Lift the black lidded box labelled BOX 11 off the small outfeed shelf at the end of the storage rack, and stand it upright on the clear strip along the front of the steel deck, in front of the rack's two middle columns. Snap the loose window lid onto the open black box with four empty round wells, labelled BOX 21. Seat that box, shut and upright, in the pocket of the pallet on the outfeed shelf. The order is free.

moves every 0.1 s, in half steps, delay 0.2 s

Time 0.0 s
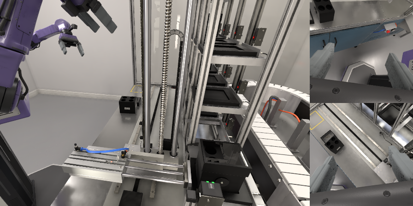C529 R457506392548574547573495432094e403537333 L377548493544566440438474426094e276538546

hold
R508504484500506498500
R519508457502514496500
R534516423504526492500
R547522393508536490500
R554528374508542488500
R560528366508546486500
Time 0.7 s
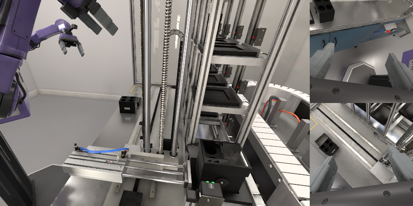C529 R463509379558570541562494421094e401542330 L377548493544566440438474426094e276538546

R560528364508546486500
R560528364508548486500
R558528362508548486500
R558528360506548486500
R558530360506548486500
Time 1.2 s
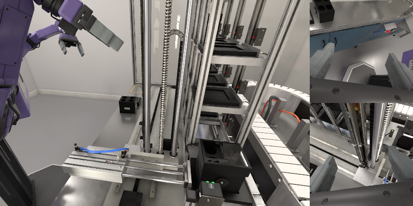C529 R475514353574563524535495406094e398554323 L377548493544566440438474426094e276538546

R560530362508548486500
R568534372508546488500
R583538386506542490500
R600546413504534494500
R616552443502524496500
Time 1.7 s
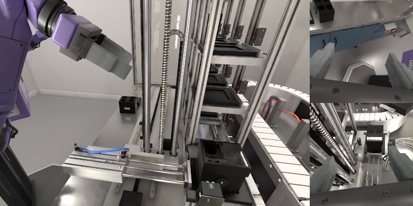C529 R491522324584555499500499400094e396560321 L377548493544566440438474426094e276538546

R625556474502514498500
R628560498500508500500
R624566512500504498500
R619576517500504494500
R608586511498504488500
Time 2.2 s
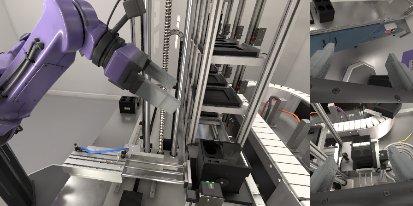C529 R514533319583555493491500400094e401553326 L377548493544567440438474426094e276538546

R594596505497504482500
R576594500497504478500
R558588496497504476500
R540572495497504478500
R528556497499504482500
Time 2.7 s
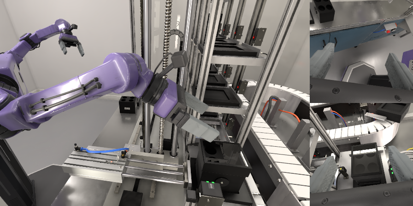C529 R533552320588546489488500401094e405553330 L377548493544567440438474426094e276538546

R518536499500502486500
R510520500
hold
hold
hold
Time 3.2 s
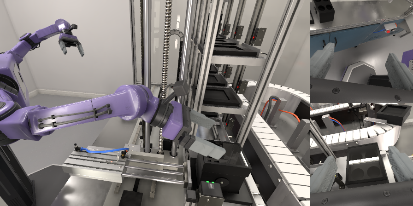C529 R537560320592537487486500401094e404557329 L377548493544567440438474426094e276538546

R508516500500502504500
R518532499500502508500
R526546497
R528548497
R526546495
R522540495
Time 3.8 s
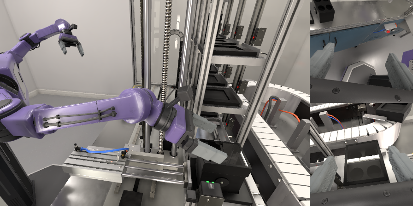C529 R540565320590540486485500401094e408555333 L377548493544567440438474426094e276538546

R520534495
R516530498
R514526498
R512522500
hold
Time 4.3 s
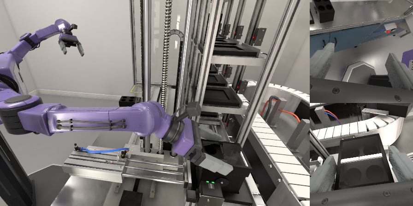C529 R545573319590541486485500401094e412556339 L377548493544567440438474426094e276538546

hold
hold
hold
hold
R500500500500500500460
R500500500500500500460
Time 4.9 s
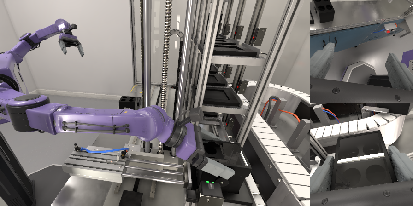C529 R546576319590540486485500401094e413556340 L377548493544566440438474426094e276538546

R500500500500500500460
R500500500500502500490
R500496500500500500490
R500480500500500500490
R500462500
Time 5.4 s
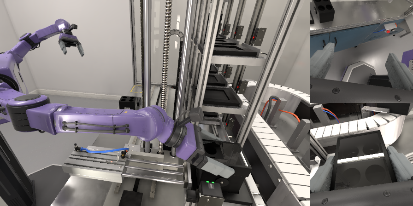C529 R546576319590541486485500401089e413556341 L377548493544567440438474426094e276538546

R498444500
R498438502
R498452502
hold
hold
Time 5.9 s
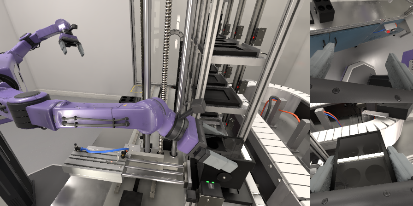C529 R546566319590541486485500401089e414553343 L377548493544567440438474426094e276538546

hold
hold
hold
hold
hold
R498496500
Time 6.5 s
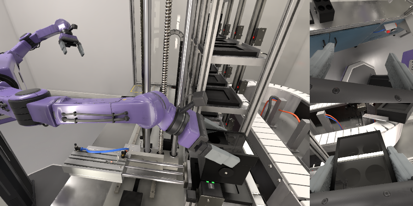C529 R546566319590541486485500401089e414553343 L377548493544567440438474426094e276538546

hold
hold
R498496502
hold
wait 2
R488490500
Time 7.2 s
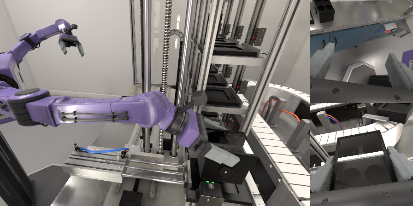C529 R546566319590541486485500401089e414553343 L378548493544567440438474426094e276538546

R476484503
R458476505
R444472510
R428462512
R414454516
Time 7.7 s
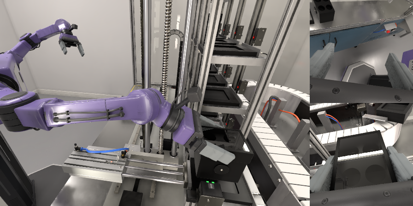C529 R541563319590541486485499401089e408553334 L378548493544567440438474426094e276538546

R396444519
R383438521e436570444
R373436522e439564454
R369440522
R367446524
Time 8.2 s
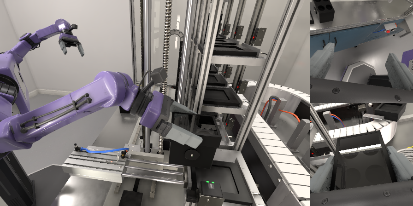C529 R519552323590541486485500401089e395566320 L378548493544567440438474426094e276537546

R367452526
R367462530
R365468532
R365474538
R365476544
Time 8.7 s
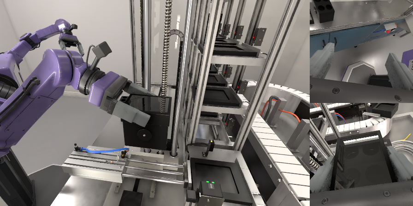C529 R491543328590540486485500401089e383577315 L377548493544567440438474426094e276538546

R374478558
R386478575
R415480600
R443486622
R474496635
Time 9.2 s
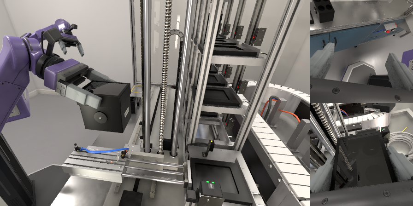C529 R465538343590540486484500401089e376581313 L377548493544567440438474426094e276538546

R494508642
R510522642
R518530640
R522538635
R524542635
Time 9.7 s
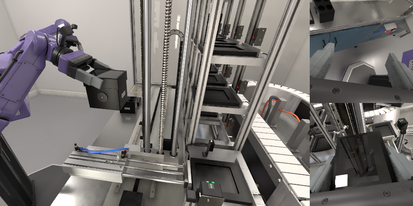C529 R464541370590541486484500401089e388569316 L377548493544567440438474426094e276538546

R524546633
R522548631
R514558628
R503570622
R491586608
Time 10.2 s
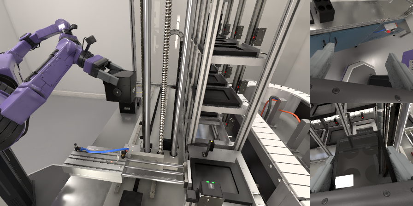C529 R469551397590541486484500401089e403556328 L377548493544567440438474426094e276538546

R479598595
R466606577
R458610565e536508553
R454608553
R455606547
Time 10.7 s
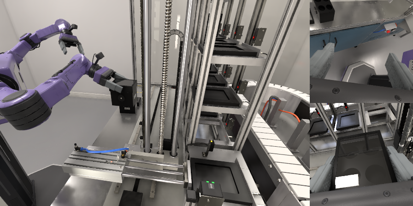C529 R464571417590540486485500401089e413553341 L377548493544567440438474426094e276538546

R459600541
R463594537
R471588529
R479584521
R484578512
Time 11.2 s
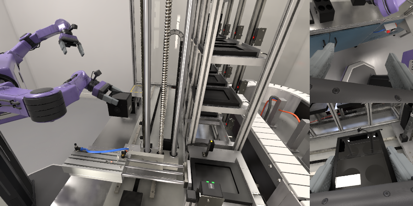C529 R456592426590540486485500401089e419556352 L377548493544567440438474426094e276538546

R490570508
R494562504
R496556502
R496548500
R498538500
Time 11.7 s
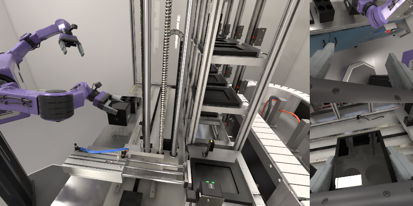C529 R454607428590541486485500401089e421560357 L377548493544567440438474426094e276538546

R500530500
R500522500
hold
R498504500
hold
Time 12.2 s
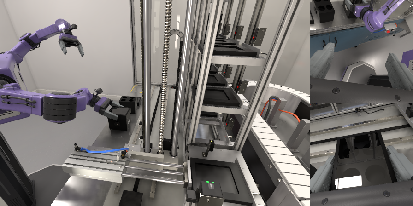C529 R454614428590540486485500401089e422563359 L377548493544567440438474426094e276538546

hold
R500502500500500500514
hold
R500500500
hold
R496484500
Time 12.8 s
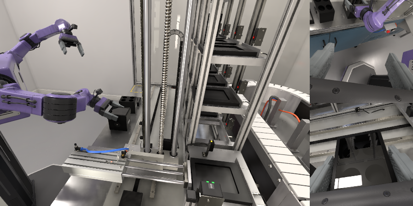C529 R454614428590540486485500401094e422563359 L377548493544566440438474426094e276538546

R490460500
R482434513
R477416531e505464522
R478426563
R485456596
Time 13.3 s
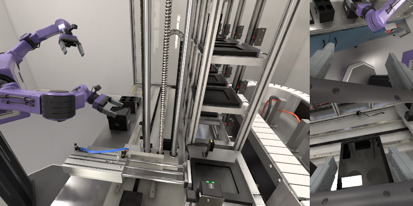C529 R452605429590540486485500401094e422559359 L377548493544567440438474426094e276538546

R492484624
R494500638
R494506640
R494506640
R494508640
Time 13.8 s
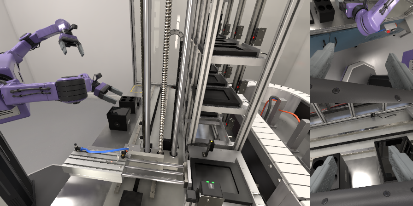C529 R450600454590540485484499401094e424555384 L377548493544567440438474426094e276538546

R494510640
R494514638
R494518634
R495518622502498500500
R495518606
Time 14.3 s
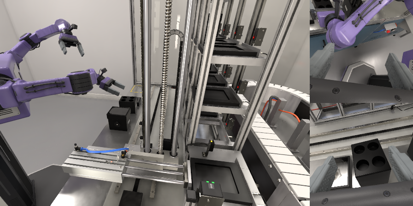C529 R448603485590540485484499401094e417561411 L377548493544567440438474426094e276538546

R496514584
R498512564
R501508542
R501504522
R502502508
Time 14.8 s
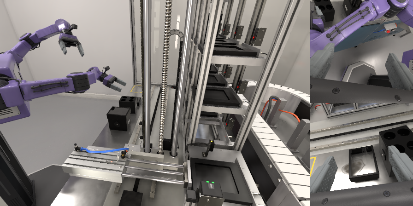C529 R447605501590541485484500401094e407567426 L377548493544567440438474426094e276538546

hold
hold
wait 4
R502500498
hold
hold
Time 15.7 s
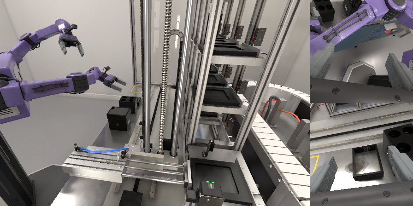C529 R447606501590540486485500401094e406568427 L377548493544566440438474426094e276538546

hold
R506520496
R512540494
R524560491e500546490
R532564491
R538564491
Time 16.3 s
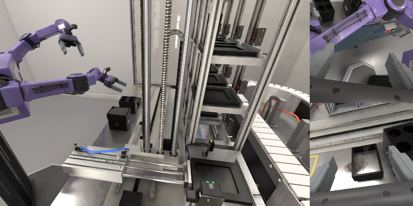C529 R449609501590540486485500401094e406571426 L377548493544566440438474426094e276538546

R540560491
R538554493
R536548493
R532542495
R530538495
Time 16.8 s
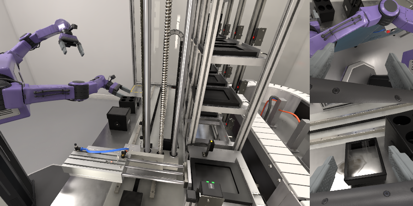C529 R457622499590540486484500401094e405580425 L377548493544567440438474426094e276538546

R526534495
R522528495
R518524497
R514520498
hold
